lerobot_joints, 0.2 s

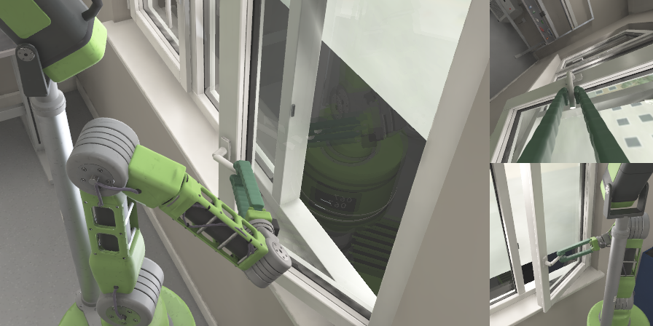R joints 37 -7 141 69 93 -33, 406 120 1471, 32 92 -22, 31 12 94, 15. Torso joints 180. Camera -128 -816 2595, 35 61 -71, 88 -47 3
{"j1.pos": 36.6, "j2.pos": -6.9, "j3.pos": 141.5, "j4.pos": 68.6, "j5.pos": 93.1, "j6.pos": -32.5, "grip.pos": 11, "t1.pos": 180.1}

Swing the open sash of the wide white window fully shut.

{"j1.pos": 29.9, "j2.pos": -7.9, "j3.pos": 142.2, "j4.pos": 78.3, "j5.pos": 84.2, "j6.pos": -29.9, "grip.pos": 0, "t1.pos": 180.2}
